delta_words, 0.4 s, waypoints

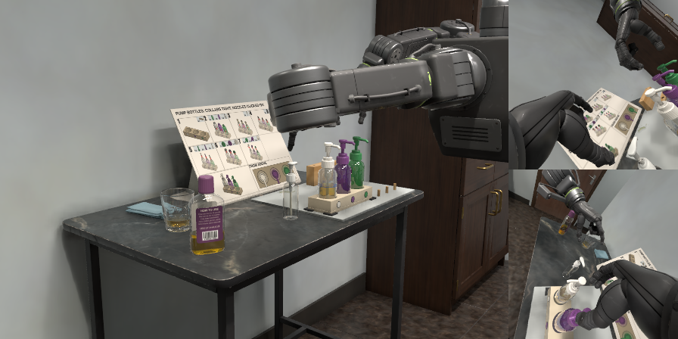R 245 153 1371, 0 100 -2, -99 0 -15, 50, tips 13 8 104, 20 71 106, 5 70 105, -8 33 55, -18 33 50. L 82 175 1279, -7 77 64, 8 64 -76, 48, tips 12 2 104, 13 -80 105, 5 -36 62, -9 -34 56, -18 -33 50. Base. Camera 397, 0 20 98, 100 1 0

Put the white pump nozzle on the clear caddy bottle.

R right 23 up 16 away 8 tipaway 0 open 1t500499500i500500500m500500500r500500499l500500499 L right 0t500500500i500500500m500500500l500500500 B500500500
